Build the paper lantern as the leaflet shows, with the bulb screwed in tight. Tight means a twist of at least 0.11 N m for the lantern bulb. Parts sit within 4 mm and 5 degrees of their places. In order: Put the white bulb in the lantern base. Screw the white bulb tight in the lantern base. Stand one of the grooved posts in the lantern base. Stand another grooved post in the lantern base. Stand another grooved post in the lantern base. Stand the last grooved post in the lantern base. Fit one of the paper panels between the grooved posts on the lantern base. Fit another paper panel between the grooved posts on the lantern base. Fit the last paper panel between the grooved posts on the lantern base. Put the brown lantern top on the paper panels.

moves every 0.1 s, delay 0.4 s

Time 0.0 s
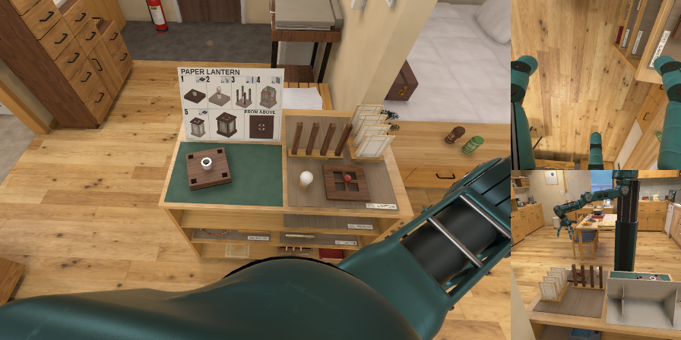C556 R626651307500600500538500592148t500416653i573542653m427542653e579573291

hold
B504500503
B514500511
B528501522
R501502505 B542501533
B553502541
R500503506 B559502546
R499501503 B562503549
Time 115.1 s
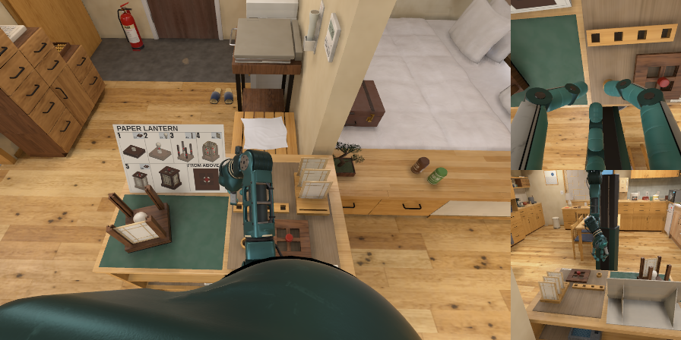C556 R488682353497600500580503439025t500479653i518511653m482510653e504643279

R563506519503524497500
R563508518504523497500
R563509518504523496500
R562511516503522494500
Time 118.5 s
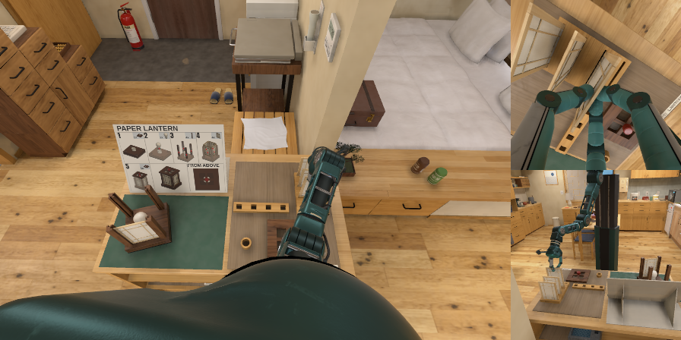C556 R558693374514599507500507400001t500488653i507504651m494504652e524634291

R498499500i491494494m509493494
R491494499500497500500i491493494m508493494
R481490497500494500500i492493494m508493494
R466486495500488499500i492493494m508492494
R453483493500483499500i492493494m508492494
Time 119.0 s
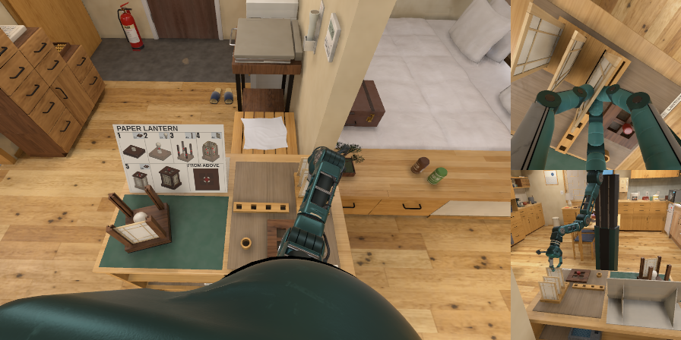C556 R558693374514599507500507400001t500488653i506504651m494504652e524634291

R445481493500481500500i492493495m508492495
R442481493500480500500i492493495m507492495
R441482492499479500500i492493495m507492495
R442483491499479501500i492493495m507492495
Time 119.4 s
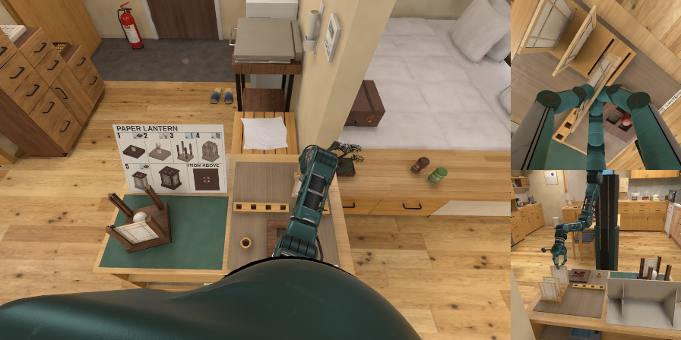C556 R548688372513599509512507401001t500488653i506504651m494504652e521637288

R441483491499480501500i492492495m507492495
R441482491499480501500i492492495m507492495
R441482490499479501500i492492495m507492495
R442482490500479501500i492492494m507491495
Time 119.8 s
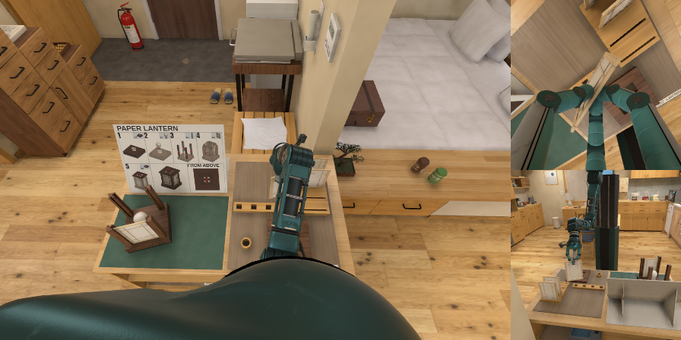C556 R523680369511599513541507409001t500488653i507504651m494504652e513640283

R442481490500479501500i492492494m507491495
R441481489500479501500i492492494m506491495
R442482489500479501500i493492494m506491494
R442482489500479501500i493492494m506491494
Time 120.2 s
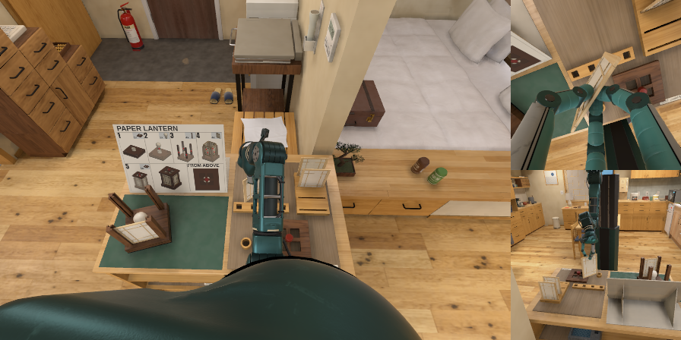C556 R498672365506599515566507425001t500488653i506504652m493504652e507641282

R443482489499479501500i493492495m506491495
R443482488499478501500i490494494m511494493
R442482488500478501500
R441482489501478501500
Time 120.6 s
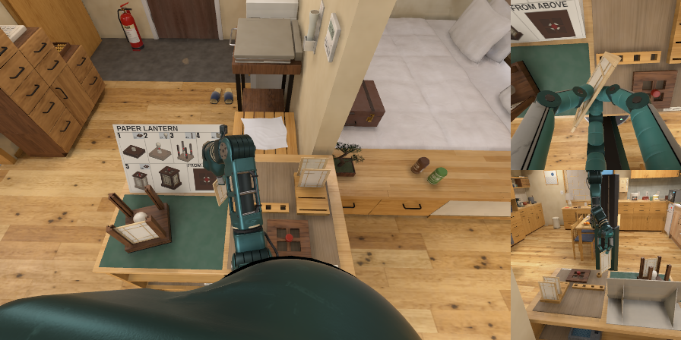C556 R473664360501599517586508449001t500488653i506504651m494504652e500640283

R442482489500478501500
R442482489500477500500
R442482489500477500500
R443484489501478501500
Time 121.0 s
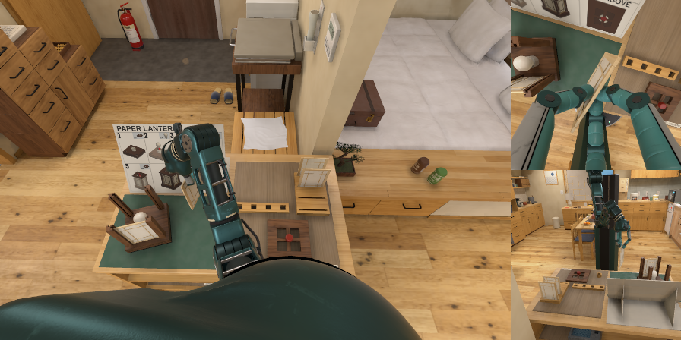C556 R449657355496599516597508478001t500488653i506504651m494504652e490636288

R453489491501481501500
R465496493500486501500
R482505496500492501500
R495511499
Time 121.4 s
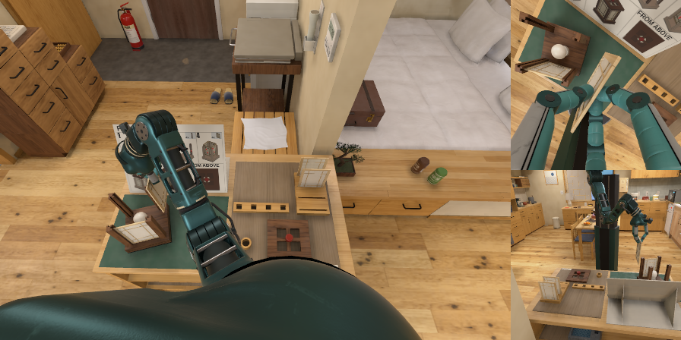C556 R424650350491599514599507512001t500488653i506504651m494504652e478629294

R501510500
hold
hold
hold
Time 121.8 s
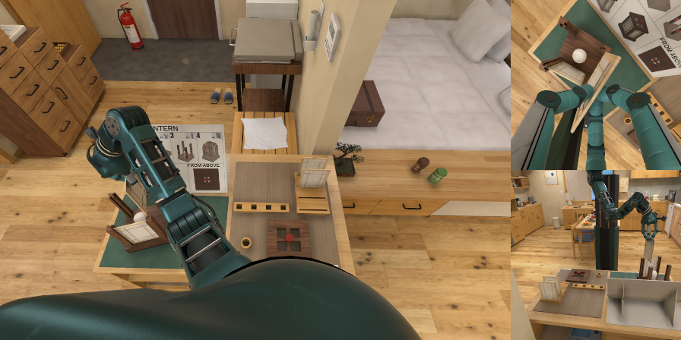C556 R411649347488598513595508529001t500488653i506504651m494504652e470623297

R501503500500501500500
R501506500
R501506500
R501505500
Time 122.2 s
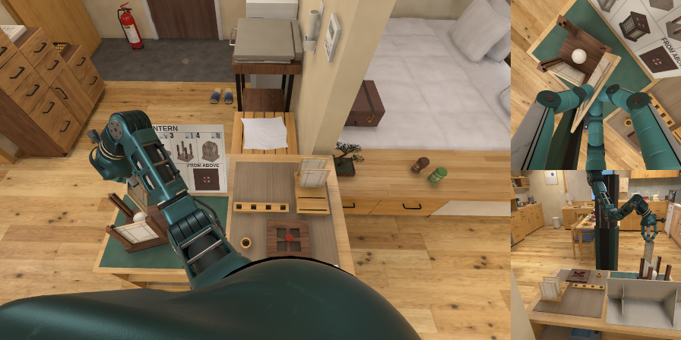C556 R411651347487598513595508529001t500488653i506504651m494504652e470624296

R501506500
R500507500
hold
hold
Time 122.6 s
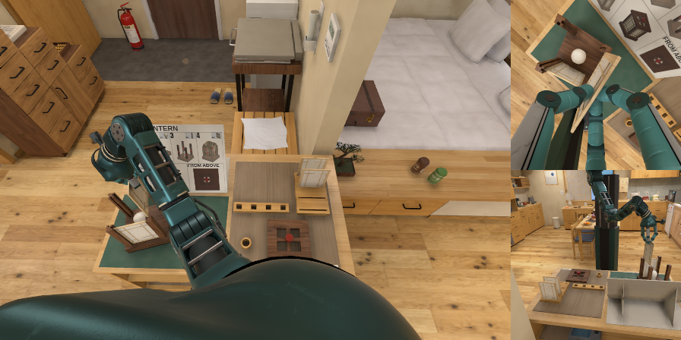C556 R411653347488598513596508528001t500488653i506504651m494504652e471624296

hold
R500505499
R500510499
R500515499
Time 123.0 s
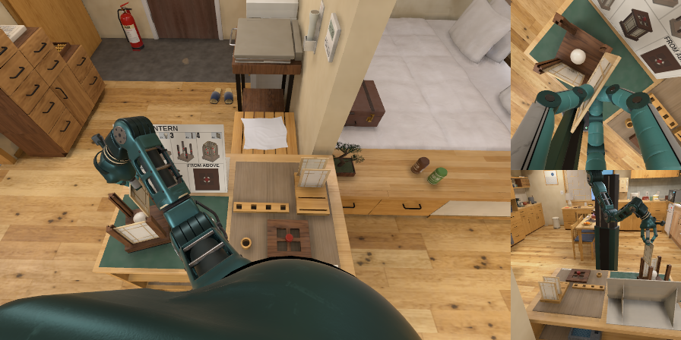C556 R411655347488598513596508528001t500488653i506504651m494504652e471625295

R500518500
R500525500
R501532500
R501537500
R501537500
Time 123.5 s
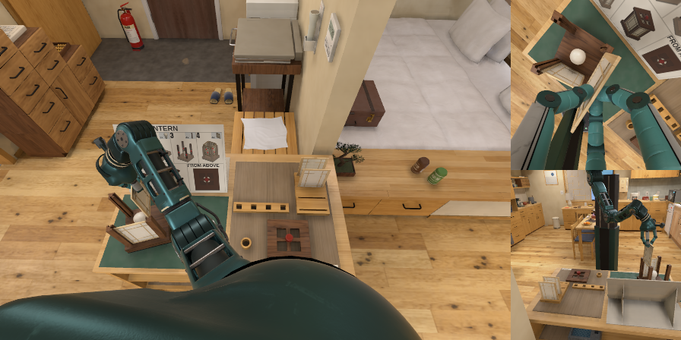C556 R411659347488598513596508528001t500488653i506504651m494504652e472626294

R501537500
R500536500
R500533500
R500528500
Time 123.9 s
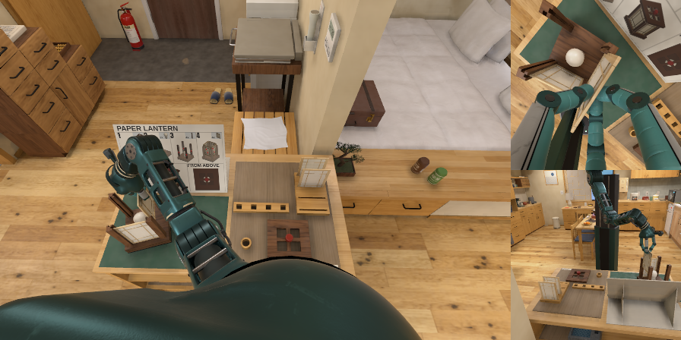C556 R411672347488598513596508528001t500488653i506504651m494504652e473628292

R501521500
R500514500
R500507500
hold
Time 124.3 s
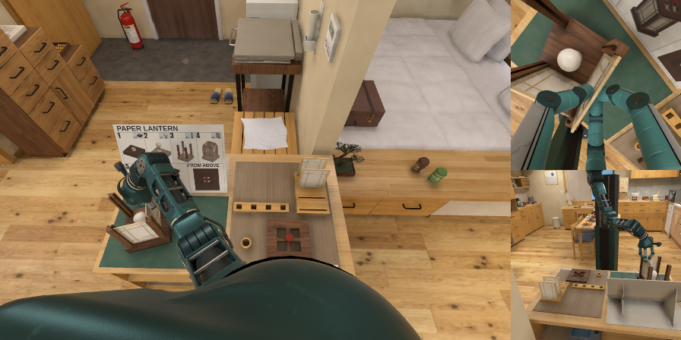C556 R412687347488598513596508528001t500488653i506504651m494504652e474629291

hold
Rt500511495
Rt500507496i495497496m505497496
Rt500498498i504502499m496502499
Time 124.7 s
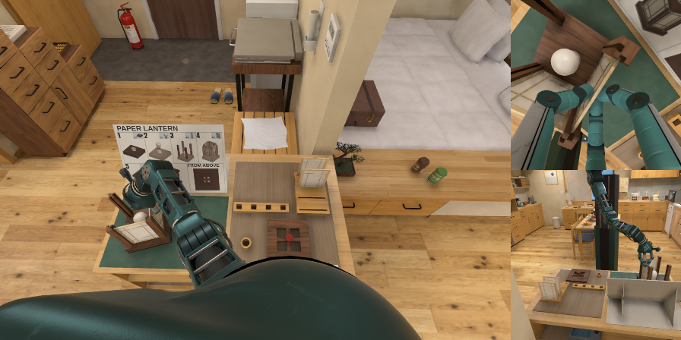C556 R411694347488598513596508528001t500488653i506504651m494504651e474629291

Rt500493499i511506501m490506501
Rt500492500i511507502m489507502
Ri509505502m491505502
Ri504502501m496502501
Rt500500501i501500500
Rt500501500
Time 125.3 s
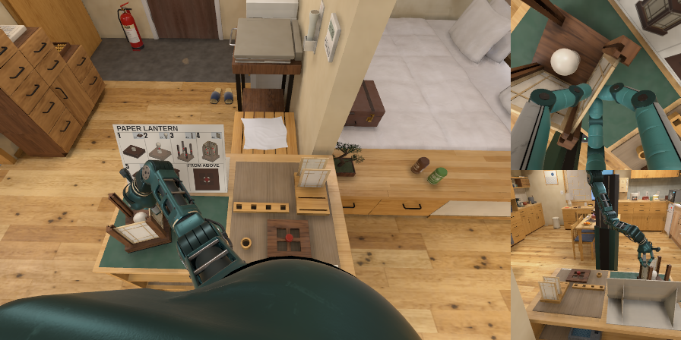C556 R412694347488598513596508528013t500483652i512507651m488507651e474629291

R500500500
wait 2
R500490500
R502479501500501500500
R512470505498505500500
R525468510495510500500
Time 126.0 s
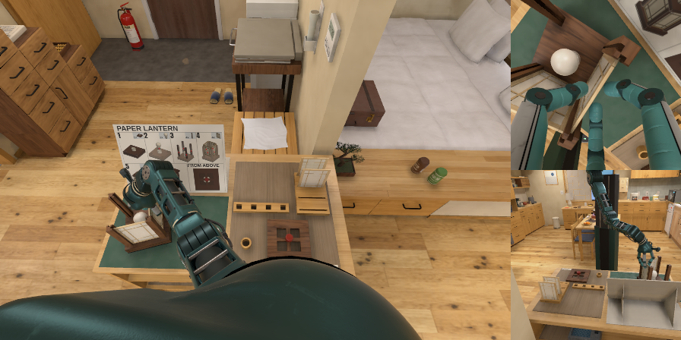C556 R412694347488598513596508528024t500480652i518510652m482510653e474629291

R540472516493515499500
R551479520492519498500
R556483523493522497500
R558485524494522497500
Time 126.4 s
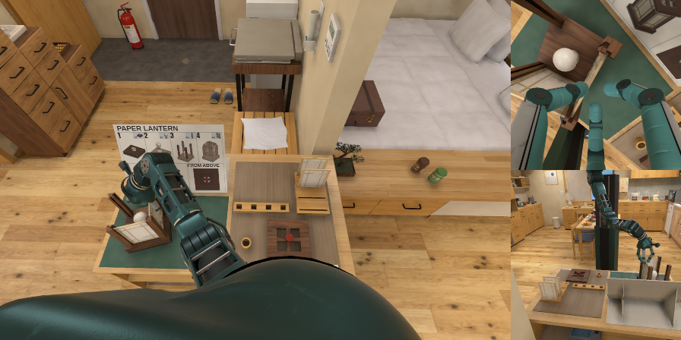C556 R415684349488599512597509523024t500480652i518510652m482510653e476630291

R558487523495522497500
R558487522496522497500
R558487522497521497500
R558488523498521497500
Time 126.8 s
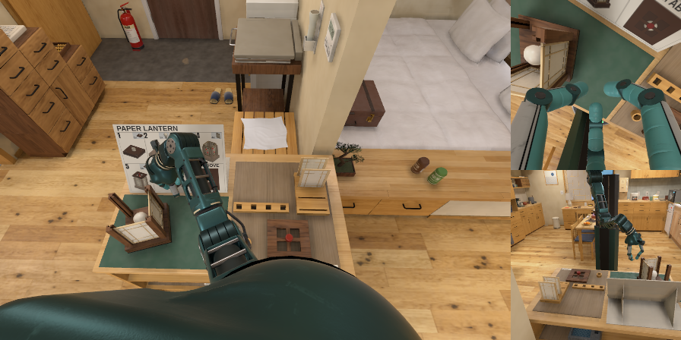C556 R436676357493600505600508494024t500480652i518510652m482510653e483631293

R558488523499521497500
R557487523499521497500
R557487522500521497500
R558487522500521498500
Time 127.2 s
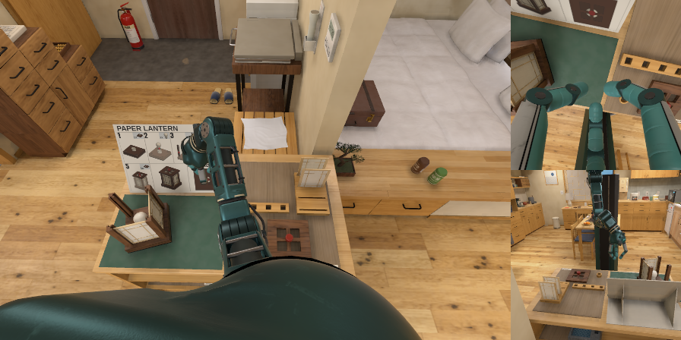C556 R461670367497600500593503463024t500480652i518510652m482510653e493631297

R559488520500520498500
R560489520501520497500
R559489520502520497500
R559488520502520498500
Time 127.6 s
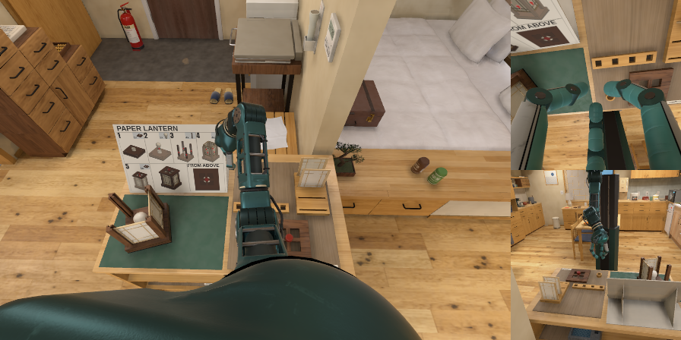C556 R486665376500600500577500436024t500480652i518510652m482510653e501629302

R559488520502521497500
R558489520503521497500
R558490520504520496500
R559491520504520496500
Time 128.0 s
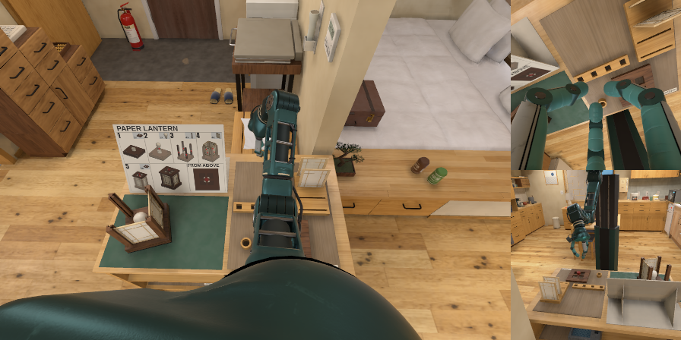C556 R511660385503600500555499416024t500480652i518510652m482510653e511624307

R558491519505520496500
R554492517505520496500
R543495513504516496500
R529498509503510497500
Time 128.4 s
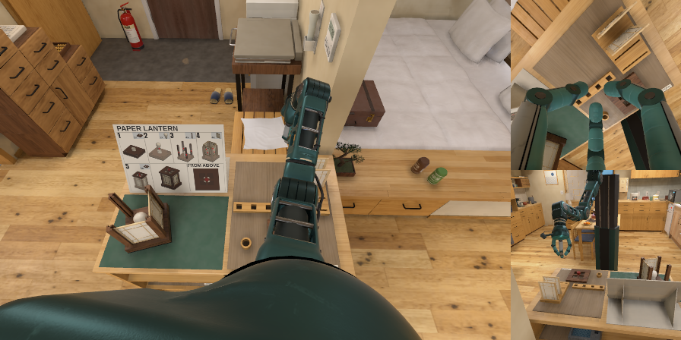C556 R536655394507600503527501404024t500480652i518510652m482510653e520616312

R513500504502505498500
R503500501
hold
hold
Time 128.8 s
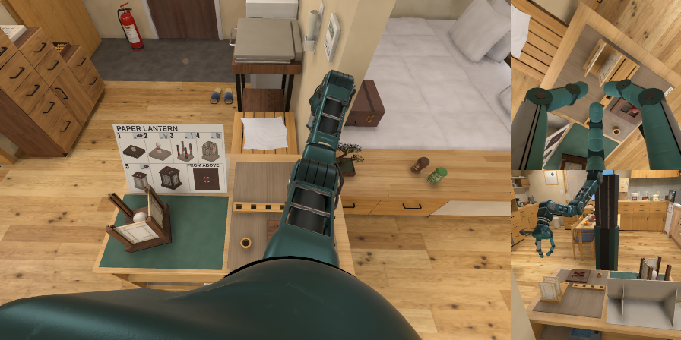C556 R557653400513599506502505400024t500480652i518510652m482510653e528607317

hold
hold
R500502500
R500506500e500507499
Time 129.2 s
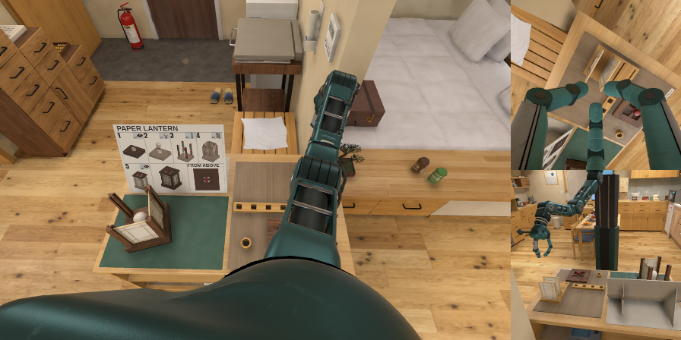C556 R559653401514599506499507400024t500480652i518510652m482510653e530605318

R500512500e500514499
R500519500e500520499
R500523500e500522499
R500528500e500524499
R500527500e500524499
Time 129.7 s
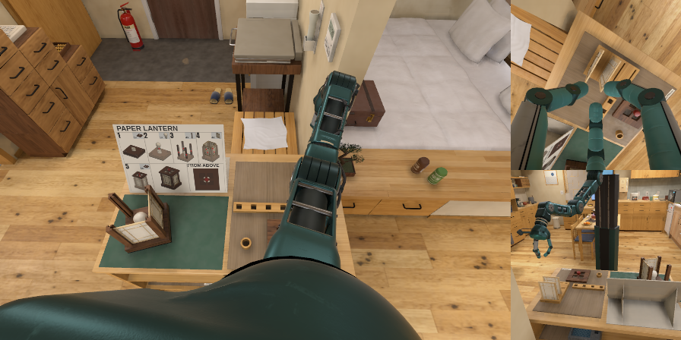C556 R559653401514599507499507400024t500480652i518510652m482510653e530606318

R500525500e500523499
R500522500e500522499
R500521500e500522499
R500521500e500523500
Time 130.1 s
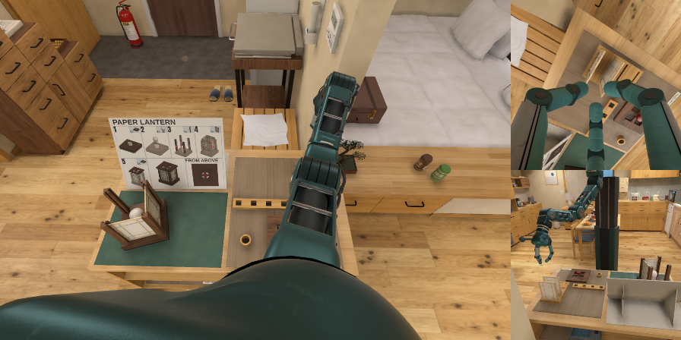C556 R559654401514599507499507400024t500480652i518510652m482510653e530606317

R500522500e500523499
R500523500e500523499
R500523500e500523499
R500523500e500523500
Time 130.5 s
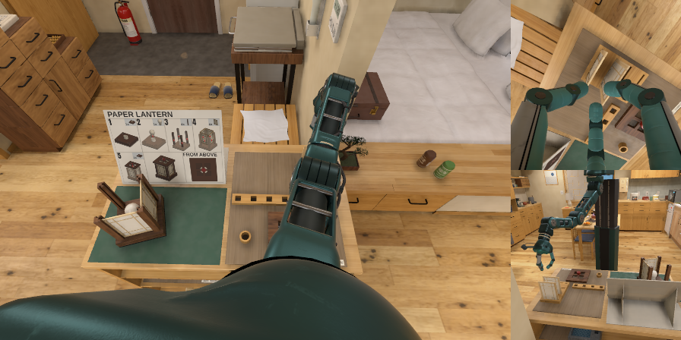C556 R559655401514599507499507400024t500480652i518510652m482510653e530606317

R500523500e500523500
R500521500e500523500
R500516500e500522500
R500509500e500514500
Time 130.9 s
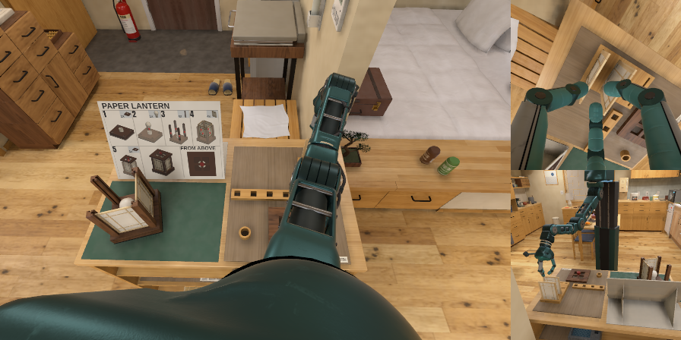C556 R559655401514599507499507400024t500480652i518510652m482510653e530606317

hold
hold
hold
hold
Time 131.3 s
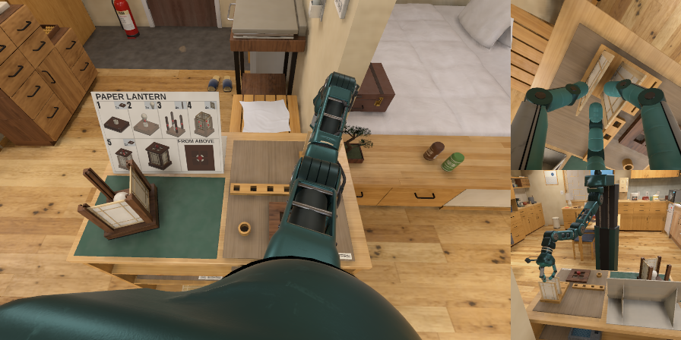C556 R559653401514599507499507400024t500480652i518510652m482510653e530606317

R500509500
R500516500
R500519500
R500517500
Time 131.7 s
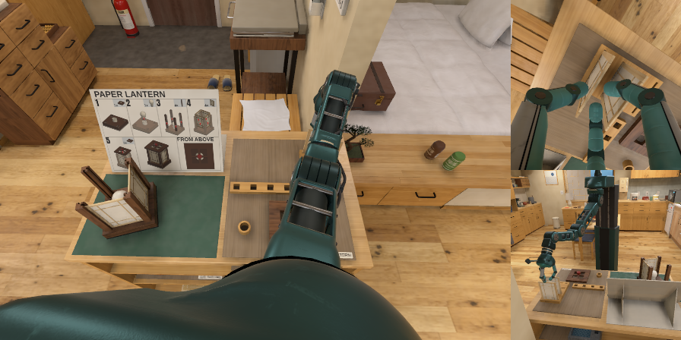C556 R559653401514599507499507400024t500480652i518510652m482510653e530606318

R500510500
hold
R500500500
hold
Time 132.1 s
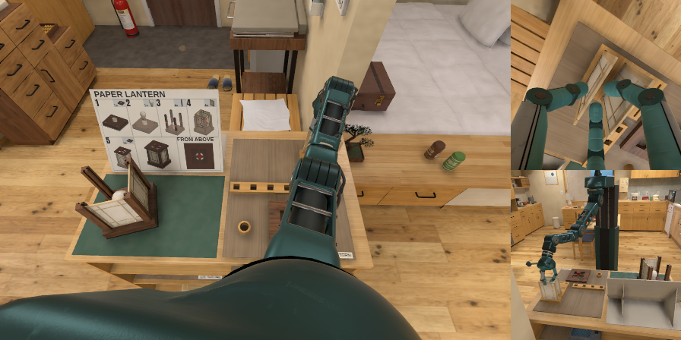C556 R559658401514599506499507400024t500480652i518510652m482510653e529606317

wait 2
R500499500t500505500i496498500m505497499
hold
Rt500505500i496498500m505497500
Rt500505500i496498500m504498500
Rt500505500i496498500m504498500
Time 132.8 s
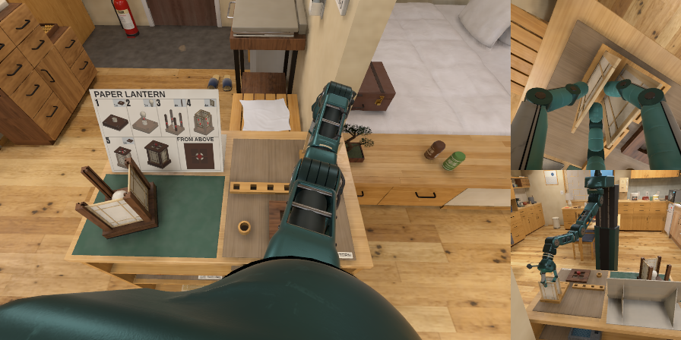C556 R559661401514599507499507400024t500480652i518510652m482510653e529606317

Rt500505500i496498500m504497500
Rt500500499i496497500m501500500
Ri495497500
Rt500500499i495497499m499500499
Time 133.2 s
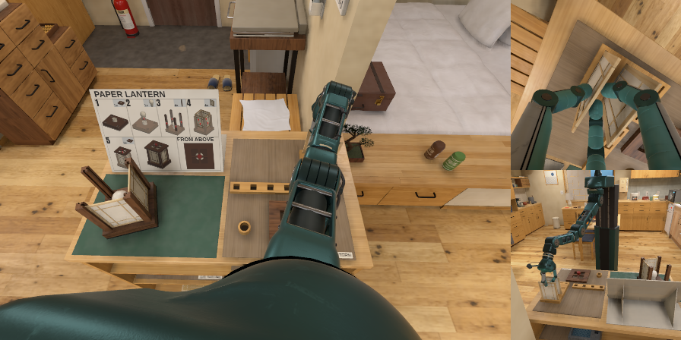C556 R559660401514599506499507400012t500486652i513508652m488507653e529606317

R500499500t500504499i498499498m504498498
R500492500t500508497i494497496m508495496
R500485500t500511495i490494494m512493494
R500481500t500511494i490494493
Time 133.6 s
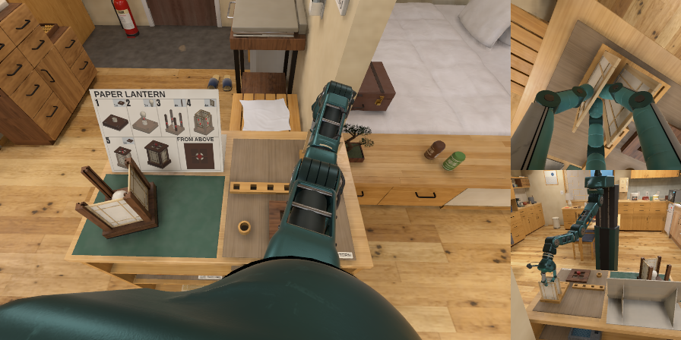C556 R559660401514599507499507400008t500487653i510506653m489506653e529606317

R500482500i491494494m508495495
R500488500t500510495i492494495
Ri492494495m507495495
Ri493494495m507495496
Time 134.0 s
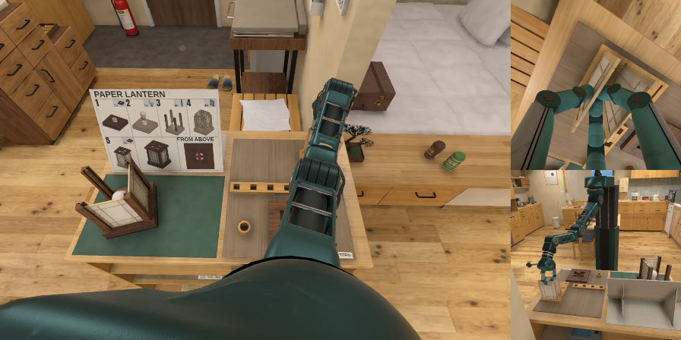C556 R559657401514599507499507400003t500488653i507504652m493504651e529606317

Rt500511495i493494495m507495496
Ri493494495m507494496
Ri493493495m507494495
R499499499500499500500i493493495m507494495
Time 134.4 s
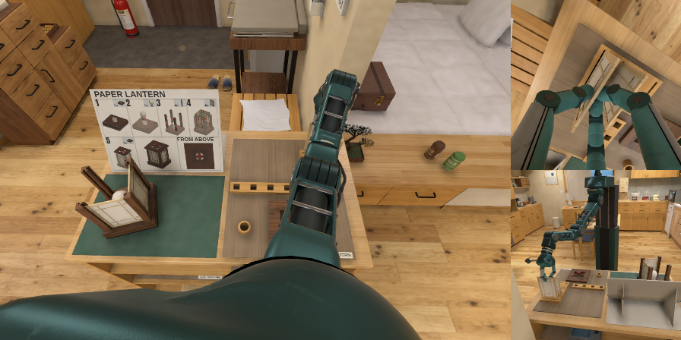C556 R559652401514599507499507400002t500488652i507504651m493504651e530605318

R491495497500497500500i494493495m507494495
R480490494500494501500i494493495m506494495
R464485490500490501500i490494494m509495494
R451481486499487501500
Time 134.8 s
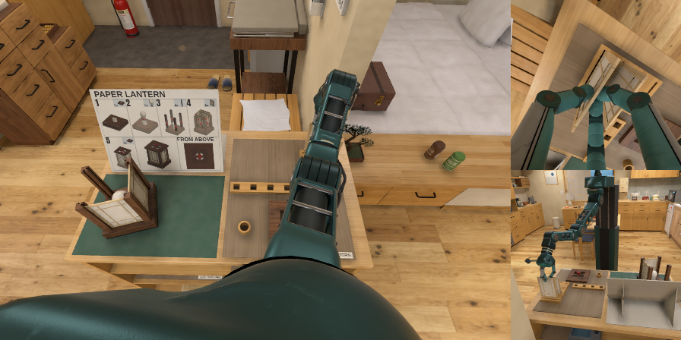C556 R559652401514599506499507400002t500488653i507504651m493504651e530605318

R443480484499485501500
R440480484499484501500
R438481483499484501500
R439481483498484501500
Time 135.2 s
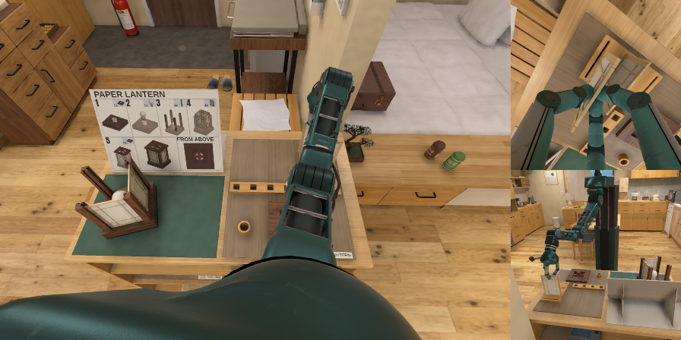C556 R551648399513599508508507401002t500488653i507504651m493504651e526610315

R439481482498484501500
R439481482499484501500
R439482481499484501500
R439483480499483501500
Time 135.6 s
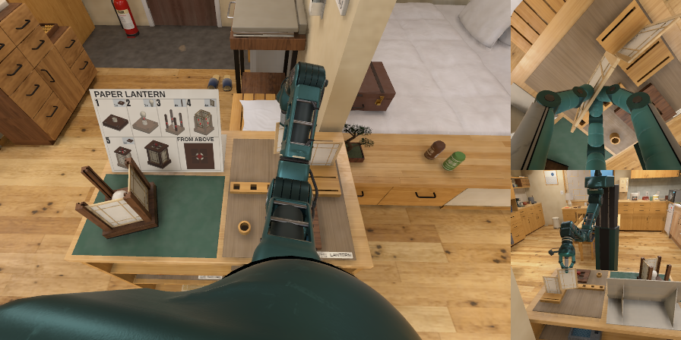C556 R526640392510599510529507405001t500488653i506504651m493504650e516617313

R439483479499483501500
R440482478499482501500
R441482479500482501500
R441482480500482500500
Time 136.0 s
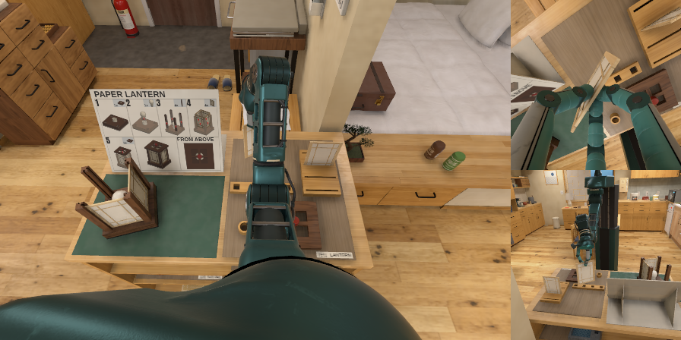C556 R501632384507599511551506414001t500488653i506504651m493504650e506619312

R441482479500482500500
R441482479500481500500
R441483479500481500500
R440483478500481501500
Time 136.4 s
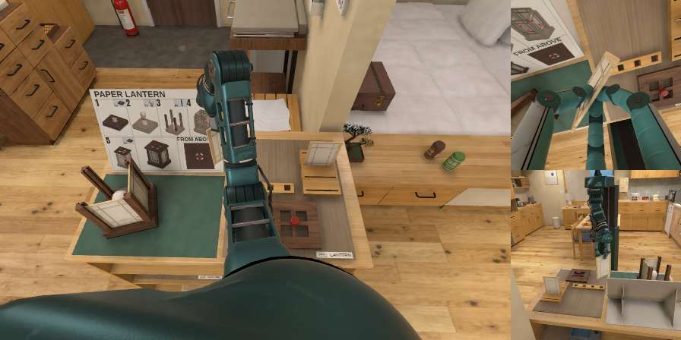C556 R475625375503599513571507430001t500488653i506504651m493504650e494618312

R440484478500482501500
R441485478500481500500
R441487478501481500500
R441488477501481501500
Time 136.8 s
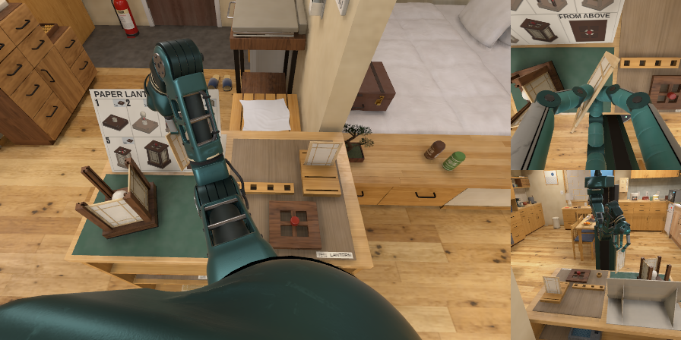C556 R450617366500599514588506452001t500488653i506504651m493504650e480613312

R441489476500481501500
R440489476500480501500
R439491476500479501500
R442494477500480501500
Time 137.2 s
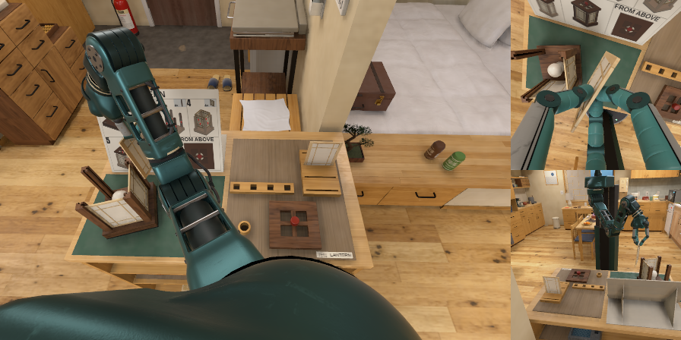C556 R424611356497599514597506478001t500488653i506504651m493504650e466606309

R451499481500483501500
R462504486499486502500
R480511493499492502500
R494515498
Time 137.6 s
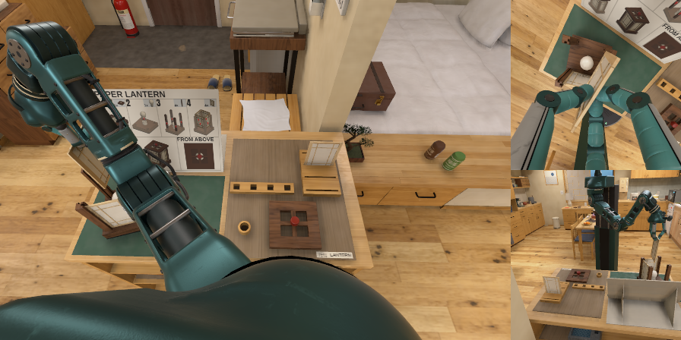C556 R399607346493599512600506507001t500488653i506504651m493504650e452597305

R501511501
hold
hold
hold
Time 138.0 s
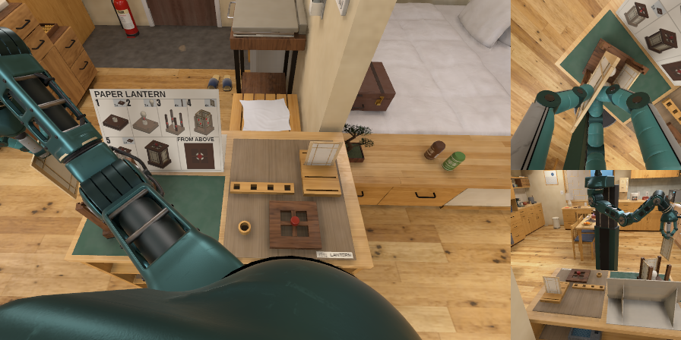C556 R382608339490599509596508527001t500488653i506504651m494504650e446590302

R501503499501500501500
R501505499
R501504500
hold
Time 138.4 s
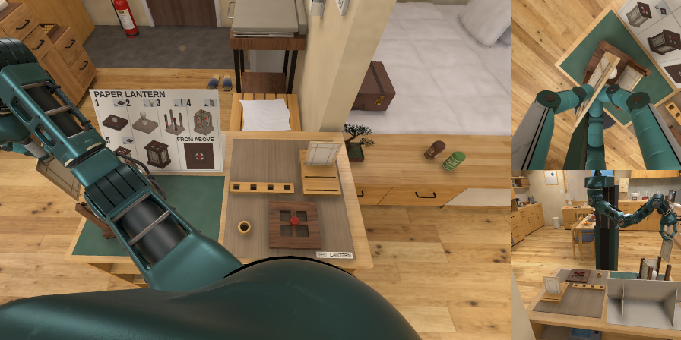C556 R382611339489599509596508527001t500488653i506504651m494504650e446592302

R500502500
R500504500
R500506500
R500506500
